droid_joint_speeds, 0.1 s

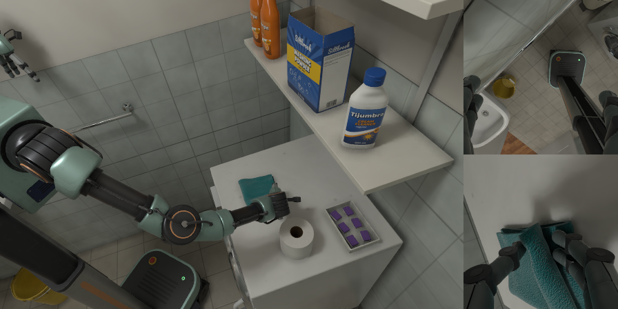R joints 4 47 49 95 -51 98, 480 -571 42, 57 28 -77, -68 -36 -64, 30, tips 0 -25 151, 12 21 153, -12 22 152. L joints 18 142 129 -37 77 -66, 314 325 547, 0 0 -100, 0 -100 0, 126, tips 0 75 145, 12 -74 147, -12 -74 147. Torso joints 884. Camera -61 -830 954, 54 42 -73, 47 -87 -16

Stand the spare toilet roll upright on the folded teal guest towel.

[0.05, 0.00, -0.09, 0.02, -0.04, -0.06, 0.01, 0.000, -0.017, -0.011, 0.000, 0.050, -0.021, 0.000, 0.047, -0.021, -0.05, 0.15, -0.01, 0.11, -0.09, -0.08, 0.00, 0.000, 0.000, 0.000, 0.000, 0.000, 0.000, 0.000, 0.000, 0.000, -0.001]
